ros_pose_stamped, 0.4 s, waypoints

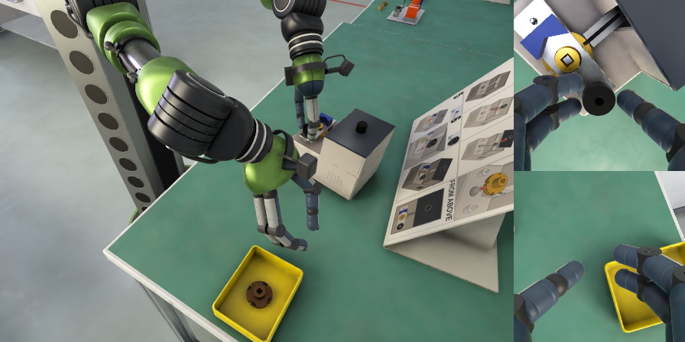R 487 -462 131, 52 -31 -80, -48 -88 3, 24, tips 0 -21 145, 12 20 146, -12 20 146. L 464 -204 117, 16 -8 -98, 30 -94 13, 29, tips 0 24 146, 12 -22 146, -12 -22 146. Base. Camera 479 -709 522, -16 65 -74, 97 24 0
right_pose: {position: {x: 0.4870, y: -0.4620, z: 0.1307}, orientation: {x: 0.920, y: -0.231, z: 0.303, w: 0.090}}
right_gripper: {position: 0.0239}
right_thumb: {thumb_x: 0.0000, thumb_y: -0.0212, thumb_z: 0.1451}
right_index: {index_x: 0.0115, index_y: 0.0197, index_z: 0.1465}
right_middle: {middle_x: -0.0115, middle_y: 0.0199, middle_z: 0.1464}
left_pose: {position: {x: 0.4644, y: -0.2045, z: 0.1169}, orientation: {x: 0.983, y: 0.158, z: 0.071, w: 0.053}}
left_gripper: {position: 0.0285}
left_thumb: {thumb_x: 0.0000, thumb_y: 0.0236, thumb_z: 0.1457}
left_index: {index_x: 0.0115, index_y: -0.0221, index_z: 0.1463}
left_middle: {middle_x: -0.0115, middle_y: -0.0221, middle_z: 0.1463}
base: {forward: 0.0000, left: 0.0000, turn_left: 0.000}

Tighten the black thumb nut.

right_pose: {position: {x: 0.4871, y: -0.4621, z: 0.1305}, orientation: {x: 0.920, y: -0.231, z: 0.303, w: 0.090}}
right_thumb: {thumb_x: 0.0000, thumb_y: -0.0213, thumb_z: 0.1450}
right_middle: {middle_x: -0.0115, middle_y: 0.0193, middle_z: 0.1462}
left_pose: {position: {x: 0.4652, y: -0.2055, z: 0.1181}, orientation: {x: 0.968, y: 0.233, z: 0.071, w: 0.065}}
left_gripper: {position: 0.0287}
left_index: {index_x: 0.0115, index_y: -0.0222, index_z: 0.1462}
left_middle: {middle_x: -0.0115, middle_y: -0.0219, middle_z: 0.1465}
base: {forward: 0.0000, left: -0.0001, turn_left: 0.000}
